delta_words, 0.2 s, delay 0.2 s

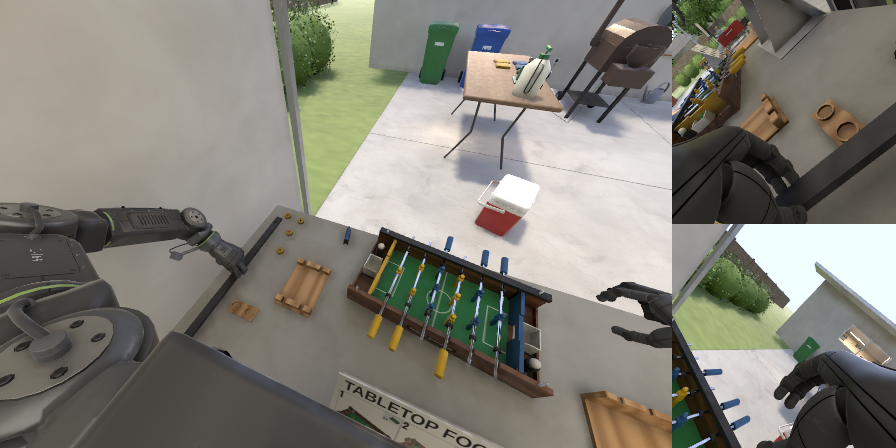R 473 385 138, 1 91 41, 2 -41 91, 38, tips 12 14 105, 20 64 105, 5 65 105, -8 34 56, -18 33 50. L -315 627 355, 0 100 0, -93 0 36, 17, tips 13 -23 104, 21 -52 106, 5 -53 105, -9 -34 49, -18 -35 44. Base. Camera 682, 0 75 66, 100 0 0

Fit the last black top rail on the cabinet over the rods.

R right 0 close 1t500500500i500500500m500499500r500500499l500500500 L right 106 up 41 near 33 ccw 15 close 15t502482494i498511497m500507497r500499499l500499499 B500500500
